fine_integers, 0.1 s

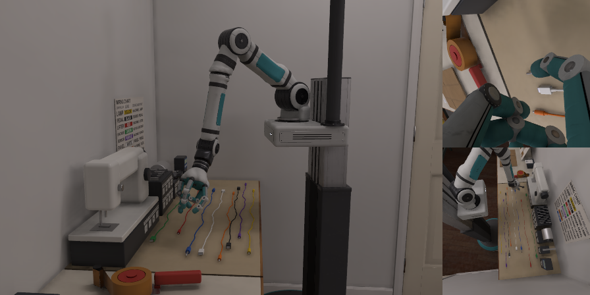R 492 343 143, 30 56 -77, -93 2 -36, 30, tips 0 10 130, 37 -12 147, -14 -15 93, -23 31 147, -27 -9 146. Base. Camera 384 1657 561, -1 -99 -15, -100 1 0
49153,34264,14251,-18257,16576,2058,3009,0,1023,12959,3716,-1222,14688,-1353,-1486,9265,-2286,3136,14662,-2679,-918,14650,0,0,0

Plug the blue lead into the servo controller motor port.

48524,35427,12853,-19402,14919,2262,3188,0,1246,12736,3773,-1239,14717,-1356,-1567,9243,-2305,3159,14668,-2664,-919,14649,-4,-2,3
